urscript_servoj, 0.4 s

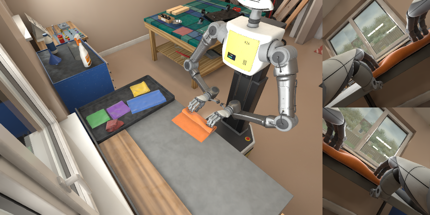R joints 11 31 -83 100 -75 -81 109, 428 -68 11, 77 1 -64, 64 1 77, 42, tips 14 21 134, 25 80 135, 7 80 136, -11 81 131. L joints 13 36 -86 102 -74 -85 112, 426 104 11, 77 1 -64, -64 -1 -77, 42, tips 14 -22 134, 25 -80 135, 7 -80 135, -11 -80 131. Torso joints 763. Base. Camera 1135 614 1061, -37 -59 -72, -81 59 -7
servoj([0.1882, 0.5399, -1.4471, 1.7536, -1.3138, -1.4123, 1.8997]) # right
rq_move(151) # right
set_thumb([0.014, 0.021, 0.134]) # right
set_index([0.025, 0.080, 0.135]) # right
set_middle([0.007, 0.080, 0.136]) # right
set_ring([-0.011, 0.081, 0.131]) # right
servoj([0.2213, 0.6221, -1.5028, 1.7873, -1.2852, -1.4771, 1.9570]) # left
rq_move(152) # left
set_thumb([0.014, -0.022, 0.134]) # left
set_index([0.025, -0.080, 0.135]) # left
set_middle([0.007, -0.080, 0.135]) # left
set_ring([-0.011, -0.080, 0.131]) # left
set_torso([0.763])
set_base([0.000, 0.000, 0.0000])

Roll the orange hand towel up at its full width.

servoj([0.1857, 0.5372, -1.4505, 1.7425, -1.3293, -1.4162, 1.9093]) # right
rq_move(156) # right
set_thumb([0.013, 0.022, 0.134]) # right
set_index([0.025, 0.077, 0.135]) # right
set_middle([0.007, 0.078, 0.135]) # right
set_ring([-0.010, 0.080, 0.131]) # right
servoj([0.2207, 0.6205, -1.5038, 1.7773, -1.2932, -1.4781, 1.9663]) # left
rq_move(158) # left
set_index([0.025, -0.077, 0.135]) # left
set_middle([0.006, -0.078, 0.135]) # left
set_ring([-0.011, -0.079, 0.131]) # left
